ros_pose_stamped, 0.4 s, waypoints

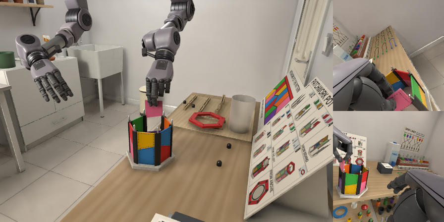R 349 12 182, -16 43 -89, 63 73 24, 96, tips 15 -12 123, 26 105 124, 5 106 125, -16 106 122, -40 102 103. L 267 302 175, 8 -1 -100, -98 -19 -7, 0, tips 15 -38 124, 21 -53 125, 5 -52 125, -12 -43 56, -28 -40 51. Base. Camera 865 598 426, -85 -35 -39, -39 92 2
right_pose: {position: {x: 0.3493, y: 0.0122, z: 0.1825}, orientation: {x: -0.315, y: -0.918, z: -0.184, w: 0.153}}
right_gripper: {position: 0.0960}
right_thumb: {thumb_x: 0.0151, thumb_y: -0.0120, thumb_z: 0.1231}
right_index: {index_x: 0.0259, index_y: 0.1055, index_z: 0.1244}
right_middle: {middle_x: 0.0050, middle_y: 0.1062, middle_z: 0.1253}
right_ring: {ring_x: -0.0161, ring_y: 0.1062, ring_z: 0.1217}
right_little: {little_x: -0.0397, little_y: 0.1020, little_z: 0.1032}
left_pose: {position: {x: 0.2674, y: 0.3015, z: 0.1745}, orientation: {x: -0.771, y: 0.636, z: -0.033, w: 0.020}}
left_gripper: {position: 0.0000}
left_thumb: {thumb_x: 0.0147, thumb_y: -0.0385, thumb_z: 0.1235}
left_index: {index_x: 0.0209, index_y: -0.0530, index_z: 0.1250}
left_middle: {middle_x: 0.0050, middle_y: -0.0521, middle_z: 0.1247}
left_ring: {ring_x: -0.0118, ring_y: -0.0435, ring_z: 0.0556}
left_little: {little_x: -0.0277, little_y: -0.0399, little_z: 0.0507}
base: {forward: 0.0000, left: 0.0000, turn_left: 0.000}

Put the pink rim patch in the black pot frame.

right_pose: {position: {x: 0.3494, y: 0.0122, z: 0.1825}, orientation: {x: -0.315, y: -0.918, z: -0.184, w: 0.153}}
right_thumb: {thumb_x: 0.0150, thumb_y: -0.0119, thumb_z: 0.1231}
right_index: {index_x: 0.0259, index_y: 0.1054, index_z: 0.1244}
right_ring: {ring_x: -0.0161, ring_y: 0.1062, ring_z: 0.1218}
left_pose: {position: {x: 0.2669, y: 0.3027, z: 0.1669}, orientation: {x: -0.771, y: 0.636, z: -0.032, w: 0.020}}
left_thumb: {thumb_x: 0.0168, thumb_y: -0.0533, thumb_z: 0.1179}
left_index: {index_x: 0.0199, index_y: -0.0450, index_z: 0.1210}
left_middle: {middle_x: 0.0050, middle_y: -0.0471, middle_z: 0.1227}
left_ring: {ring_x: -0.0116, ring_y: -0.0435, ring_z: 0.0556}
left_little: {little_x: -0.0273, little_y: -0.0391, little_z: 0.0512}
base: {forward: -0.0001, left: 0.0000, turn_left: 0.000}
